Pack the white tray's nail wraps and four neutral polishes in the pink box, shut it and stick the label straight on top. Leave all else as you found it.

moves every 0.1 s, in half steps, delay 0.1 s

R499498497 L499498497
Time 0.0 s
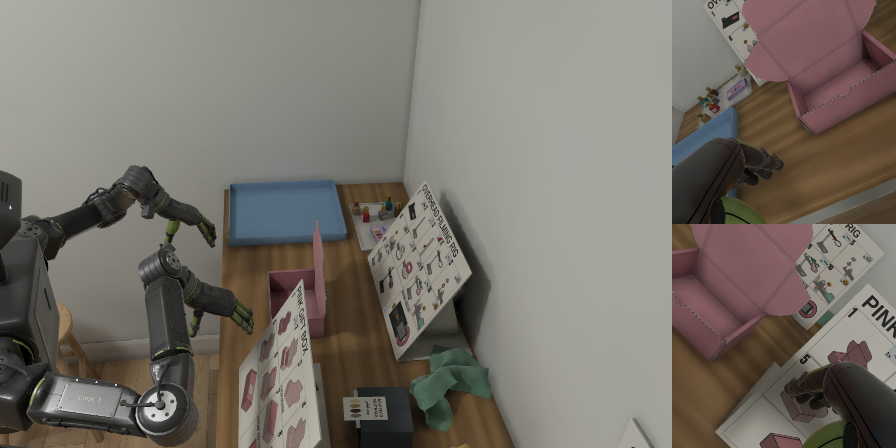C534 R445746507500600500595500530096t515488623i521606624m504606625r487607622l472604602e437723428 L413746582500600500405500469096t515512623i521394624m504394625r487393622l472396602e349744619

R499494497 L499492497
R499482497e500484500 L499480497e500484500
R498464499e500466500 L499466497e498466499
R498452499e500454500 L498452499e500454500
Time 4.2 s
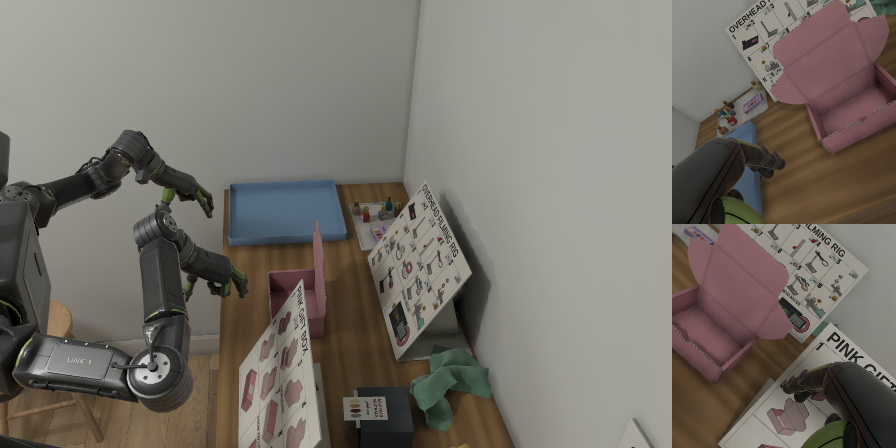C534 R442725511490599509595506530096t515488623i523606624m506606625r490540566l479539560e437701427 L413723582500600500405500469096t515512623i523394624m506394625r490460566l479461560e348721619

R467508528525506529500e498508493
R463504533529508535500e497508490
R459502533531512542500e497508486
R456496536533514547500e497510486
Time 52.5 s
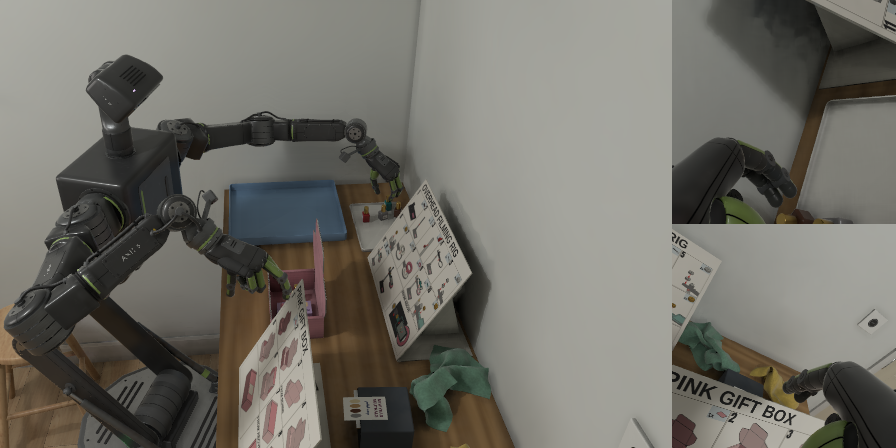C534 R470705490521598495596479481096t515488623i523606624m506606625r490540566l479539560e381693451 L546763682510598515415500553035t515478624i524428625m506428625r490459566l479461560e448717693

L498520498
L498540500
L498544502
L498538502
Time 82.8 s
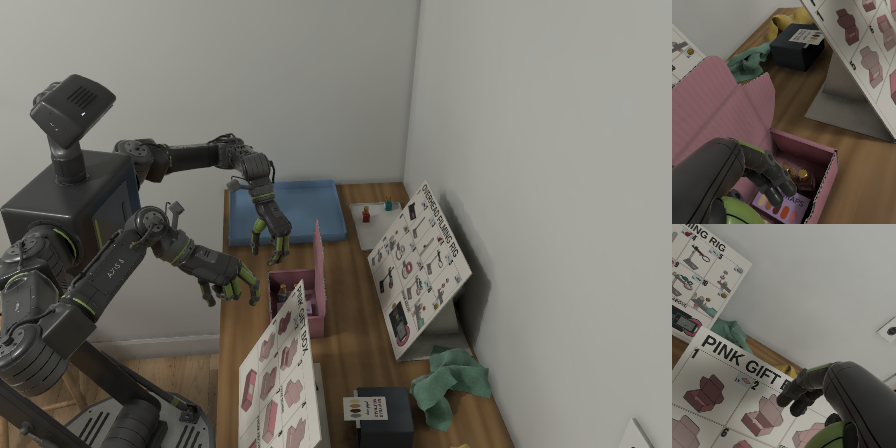C534 R457711494521598498598479496064t515507624i524586626m506587625r490540566l479539560e393688427 L465744577467591476416483551041t515481624i524425625m507425626r490460566l479460559e425719665

R499518595500488502500t500510500i500492500m500490500r500501500l500501500 L538492583485470536500
R500524592500490500500t500510500i500489500m500488500l500500501 L533492571490462539500t500502500
R502534590500492500500t499507500i500488499m500489500r500500501l500500501 L526492564492456543500
R506542582500492500500t500504499i500497499m500498499e565504556 L524488560494452543500
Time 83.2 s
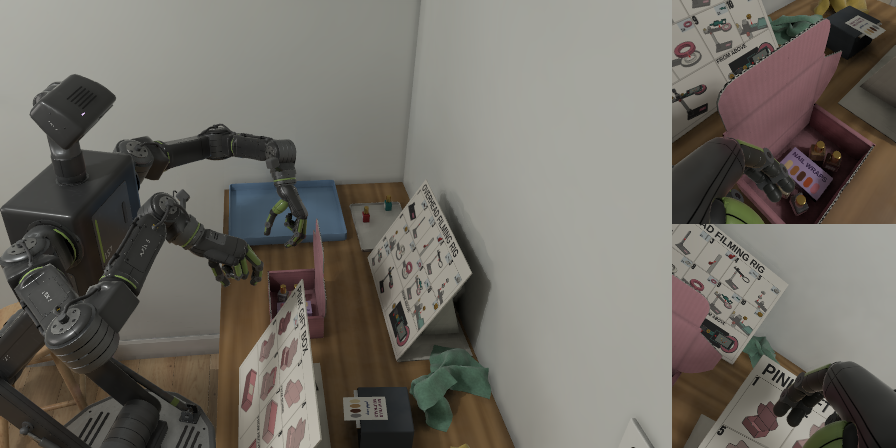C534 R457717515520598499598480503038t515521624i524574626m506574625r490540566l479539560e410687439 L472742593452576456413461529048t515485624i524422625m507422626r490460566l479460559e418717671

R509548575502492500500t501518496i499491498m500492498r500500497l500500498e557510555 L521484556496450545500
R511554571502494500500t500502500i500497500m500496500r499500500l500500499e553520555 L517480551496448547500
R510560565502496500500t501508499i500495500m500494500r500500499 L515480549498446546500
R512564561500496500500t499494502i501501501m500500501r500500501l500500501 L515482549498446546500
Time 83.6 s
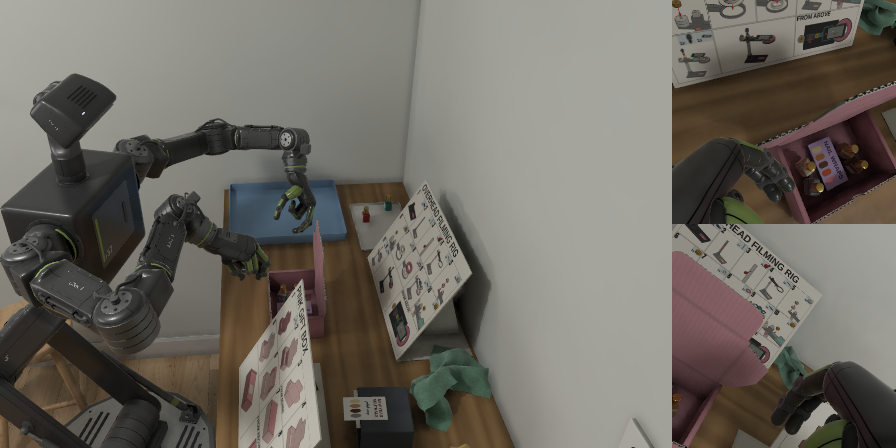C534 R460730532519598501598481507023t516530623i523568625m506568624r490540565l479539559e422691452 L477738605451556433427432497048t515485624i524422625m507422626r490460566l479460559e417714672

R513564559500496500500t500508498i500496499m500496499r500500499l501500500 L514482547496452543500
R513570559500496500500t499494502i500501501m500501501r500500501l500500501 L507488528498470526500
R513570559502496498500t500495501e531540555 L501494508
R513570559502496498500e525540556 L498498498500500502500
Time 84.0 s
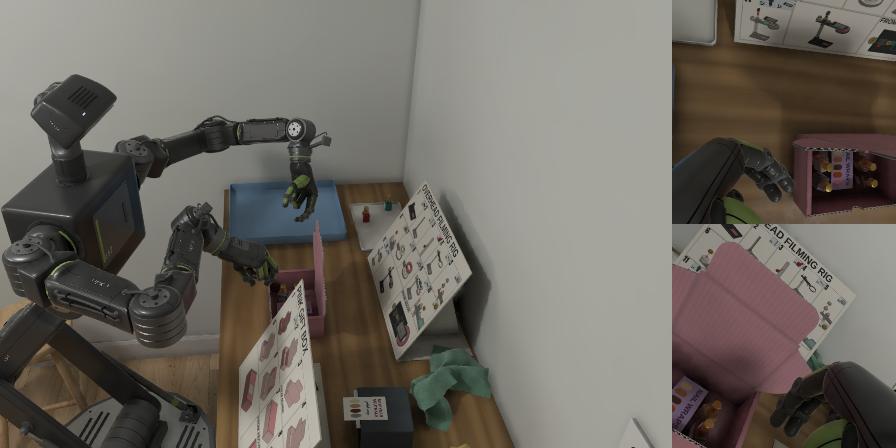C534 R463745546519598501598481510025t515528624i523568625m506568625r490540566l478539560e430700464 L479736611458545421445418483048t515485624i524422625m507422626r490460566l479460559e416713673

R511568559500496500500e523542558
R509568559500496500500e519542558 Le502502500
R505564556502496500500e513542555
R503532534
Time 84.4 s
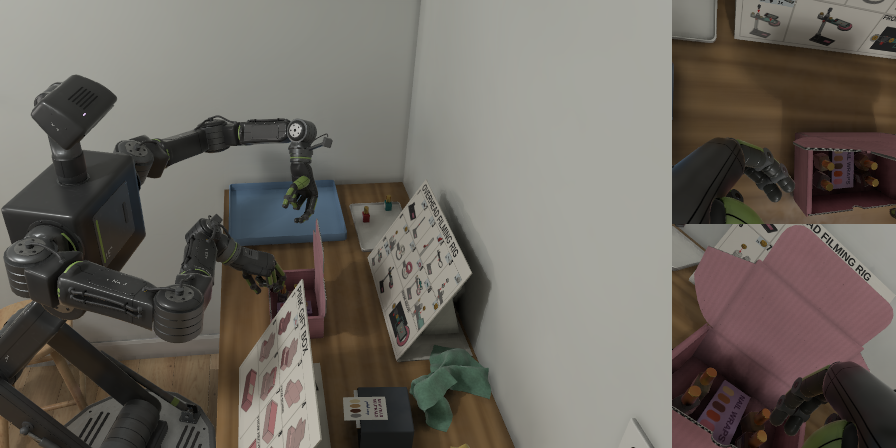C534 R466760559519598502597481513028t515525624i523568626m506568625r490540566l478539560e434709477 L479736611457544421445418484048t515485624i524422625m507422626r490460566l479460559e416712673

R499512508
hold
hold
hold
